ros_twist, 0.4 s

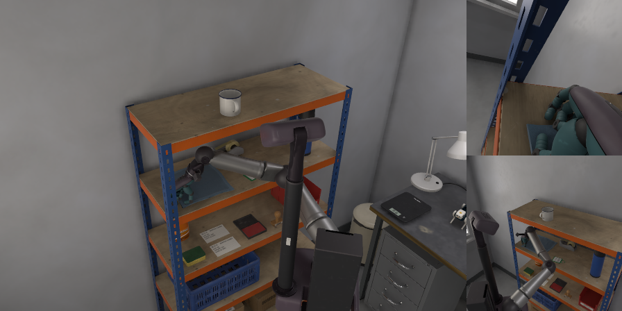R 161 610 333, -12 -9 -99, -27 96 -5, 12, tips 17 28 106, 18 66 107, 6 44 74, -10 40 66, -22 39 60. Camera -1062 101 1429, 81 19 -55, 23 -97 0

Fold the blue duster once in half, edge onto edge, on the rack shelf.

twist: {linear: {x: 0.000, y: 0.000, z: 0.006}, angular: {x: 0.00, y: 0.00, z: 0.00}}
gripper: {position: 0.006}
thumb: {thumb_x: 0.000, thumb_y: 0.012, thumb_z: -0.001}
index: {index_x: 0.001, index_y: -0.012, index_z: -0.001}
middle: {middle_x: 0.000, middle_y: 0.000, middle_z: 0.000}
ring: {ring_x: 0.000, ring_y: 0.000, ring_z: 0.000}
little: {little_x: 0.000, little_y: 0.000, little_z: 0.000}
